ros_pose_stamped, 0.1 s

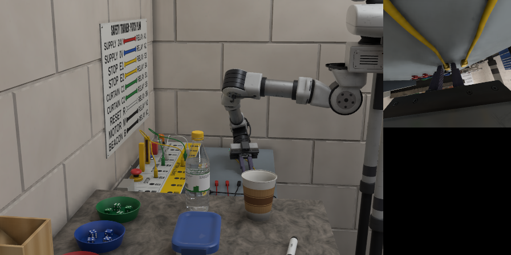R 566 -120 15, -28 74 -61, -94 -35 0, 20. Base. Camera 363 1634 641, 23 -94 -25, -97 -24 0
pose: {position: {x: 0.5663, y: -0.1199, z: 0.0153}, orientation: {x: -0.737, y: 0.512, z: 0.362, w: 0.251}}
gripper: {position: 0.0195}
base: {forward: 0.0000, left: 0.0000, turn_left: 0.000}

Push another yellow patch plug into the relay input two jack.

pose: {position: {x: 0.5664, y: -0.1200, z: 0.0155}, orientation: {x: -0.737, y: 0.512, z: 0.361, w: 0.251}}
gripper: {position: 0.0000}
base: {forward: 0.0000, left: 0.0001, turn_left: 0.000}
